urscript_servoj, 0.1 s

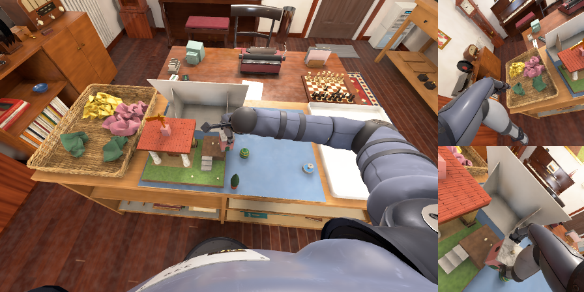R joints 56 41 -77 114 28 -79 73, 518 -128 173, 0 0 -100, 100 0 0, 45, tips 15 14 124, 24 74 125, 7 74 125, -10 43 56, -22 42 51. L joints 6 72 39 118 79 -103 16, 398 463 464, 0 0 -100, -100 0 0, 96, tips 15 12 123, 21 -106 124, 4 -106 125, -13 -107 122, -28 -104 102. Torso joints 835. Base. Head -11 56. Camera 120 -14 714, 55 -11 -83, -20 -98 0
servoj([0.9806, 0.7178, -1.3472, 1.9879, 0.4896, -1.3724, 1.2794]) # right
rq_move(135) # right
set_thumb([0.015, 0.014, 0.124]) # right
set_index([0.024, 0.074, 0.125]) # right
set_middle([0.007, 0.074, 0.125]) # right
set_ring([-0.010, 0.043, 0.056]) # right
set_little([-0.022, 0.042, 0.051]) # right
servoj([0.1115, 1.2606, 0.6735, 2.0510, 1.3847, -1.7943, 0.2812]) # left
rq_move(0) # left
set_thumb([0.015, 0.012, 0.123]) # left
set_index([0.021, -0.106, 0.124]) # left
set_middle([0.004, -0.106, 0.125]) # left
set_ring([-0.013, -0.107, 0.122]) # left
set_little([-0.028, -0.104, 0.102]) # left
set_torso([0.835])
set_base([0.000, 0.000, 0.0000])
set_head([-0.2005, 0.9791])

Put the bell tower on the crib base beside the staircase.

servoj([0.9865, 0.5932, -1.3309, 1.8856, 0.4498, -1.4924, 1.3845]) # right
rq_move(174) # right
set_thumb([0.016, 0.029, 0.123]) # right
set_index([0.023, 0.065, 0.124]) # right
set_middle([0.006, 0.067, 0.123]) # right
set_little([-0.021, 0.042, 0.051]) # right
servoj([0.1113, 1.2598, 0.6744, 2.0504, 1.3850, -1.7949, 0.2806]) # left
set_base([0.000, 0.000, -0.0001])
